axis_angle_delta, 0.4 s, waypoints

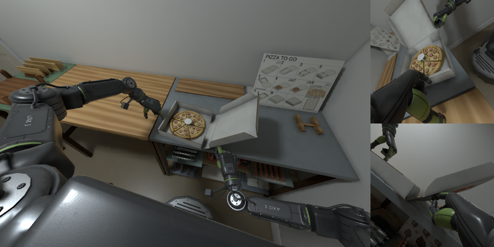R 401 -64 826, 70 24 -68, 64 22 73, 0, tips 32 78 94, 28 110 121, 5 40 64, -10 37 59, -22 37 55. L 492 322 873, -1 5 -100, -19 98 5, 56, tips 15 2 125, 14 -94 125, 6 -44 74, -10 -40 66, -21 -39 60. Base. Head 17 53. Camera 94 23 1435, 58 17 -80, 28 -96 0

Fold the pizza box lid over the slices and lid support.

right position: 1.6 2.5 0.2; rotation: -0.27 0.55 0.79 16.3; thumb: 0.1 0.0 0.1; index: 0.3 0.1 0.0; middle: 0.0 0.0 0.0; ring: 0.0 0.0 0.0; little: 0.0 0.0 0.0
left position: 0.0 -0.1 0.0; rotation: -0.04 0.15 -0.99 0.1; gripper: 5.8; thumb: 0.0 0.0 0.0; index: 0.1 -0.4 0.0; middle: 0.0 0.0 0.0; ring: 0.0 0.0 -0.1; little: 0.0 0.0 0.0
base: 0.0 0.0 0.0
head: -0.1 0.0
